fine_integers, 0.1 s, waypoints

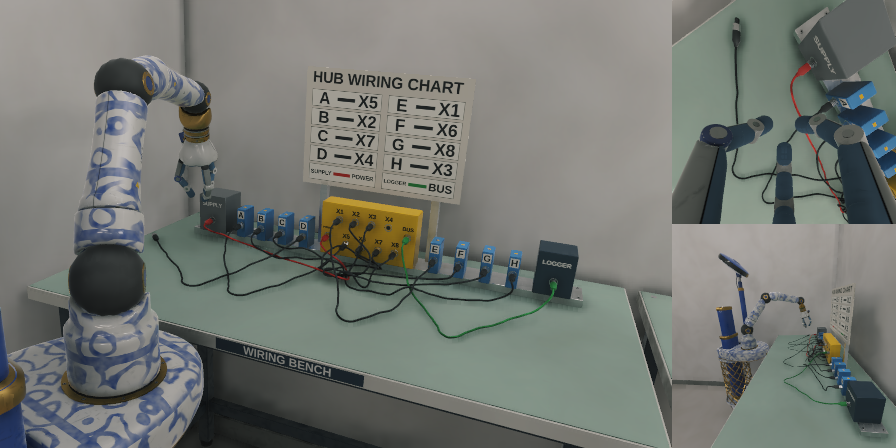R 553 317 166, 21 15 -97, 63 -78 1, 29, tips 0 -22 147, 19 11 146, -19 11 147. Base. Camera -421 -706 545, 81 51 -31, 55 -83 6
55306,31664,16553,-28700,-10157,-3769,2852,0,-2228,14693,1923,1132,14629,-1905,1136,14672,0,0,0

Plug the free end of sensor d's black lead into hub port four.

54130,37207,15548,-27720,-12034,-3604,2942,0,-2256,14638,1993,1204,14669,-2050,1156,14671,1,-13,1
